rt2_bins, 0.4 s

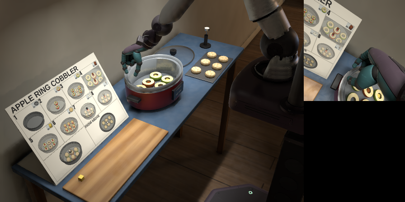R 563 136 189, -2 16 -99, 100 8 0, 15, tips 15 26 124, 15 68 125, 7 44 74, -10 40 66, -21 39 59. Base. Camera -172 1027 890, 47 -66 -59, -82 -57 -2

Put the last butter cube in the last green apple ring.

0 113 189 132 121 127 130 217 128 128 128 128 128 128 128 128 128 128 128 128 128 128 128 128 128 128
